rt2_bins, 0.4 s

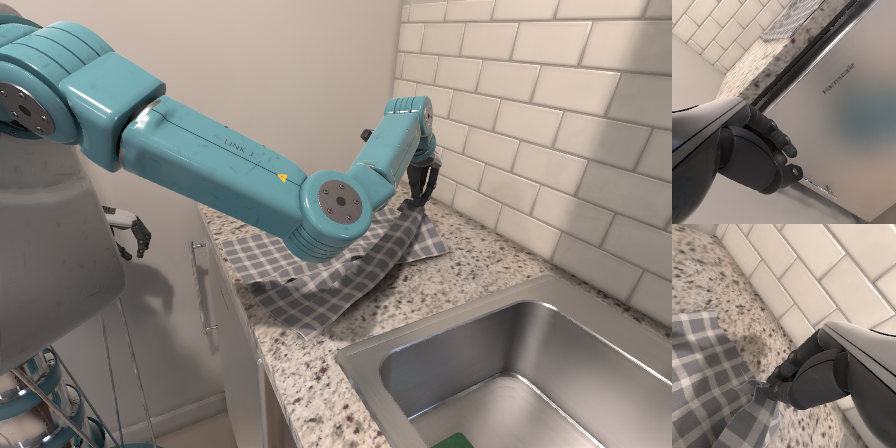R 506 -586 1021, 4 -2 -100, 90 -43 5, 0, tips 14 40 125, 22 49 125, 5 44 123. L 308 31 855, 12 -13 -98, -66 73 -18, 10, tips 15 -34 124, 21 -59 125, 4 -60 125. Camera -243 -619 1324, 85 25 -46, 30 -95 5

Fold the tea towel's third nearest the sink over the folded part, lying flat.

0 163 150 106 126 124 96 255 128 128 128 128 128 128 128 128 128 128 128 128 128 128 128 229 128 128 128 128 128 128 128 128 128
